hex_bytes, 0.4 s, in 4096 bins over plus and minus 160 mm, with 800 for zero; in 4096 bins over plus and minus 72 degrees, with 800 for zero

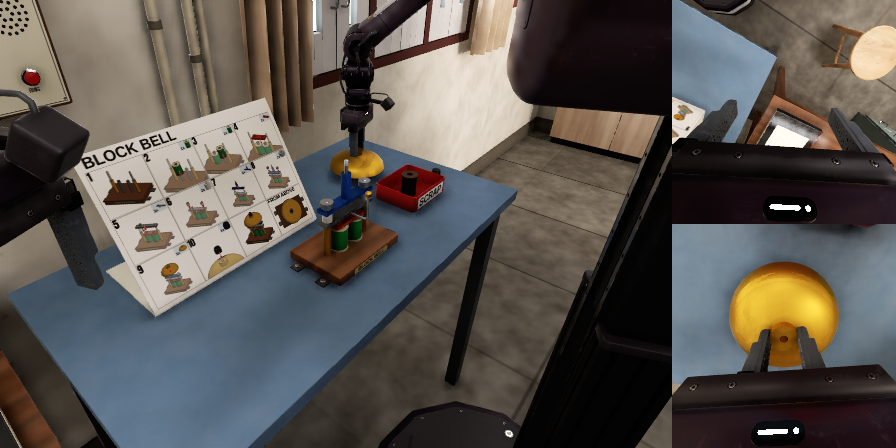R 57 490 1108, 0 100 0, -44 0 -90, 31. L -219 224 206, 0 100 0, -29 0 -96, 110. Base. Camera 1382, 0 56 83, 100 0 0

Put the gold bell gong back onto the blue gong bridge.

81C87766A7FE805767CC77FB7FC801800800800000800800800
